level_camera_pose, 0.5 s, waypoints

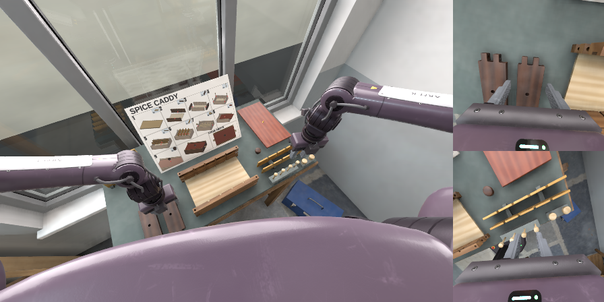R 276 561 329, 0 100 0, 99 0 14, 32. L -228 654 158, 0 100 0, 88 0 48, 74. Base. Camera 711, 0 85 53, 100 0 0
R569640332500600500599500514032 L443664289500600500588500548074 B500500500

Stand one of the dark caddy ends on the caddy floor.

L443670290501600500587499549074
